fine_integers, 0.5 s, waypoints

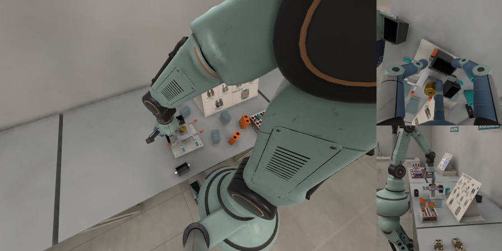R 292 155 141, 2 1 -100, 100 -2 2, 55, tips 0 -34 146, 31 18 146, -31 17 146. Base. Camera 32 182 665, 45 -21 -87, -42 -91 0
29175,15480,14116,22360,21906,326,5454,0,-3446,14572,3130,1798,14632,-3062,1749,14627,0,0,0

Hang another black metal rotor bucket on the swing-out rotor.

38739,9954,18116,23813,20343,150,5478,0,-3507,14573,3047,1775,14633,-3099,1760,14621,-66,2,-1
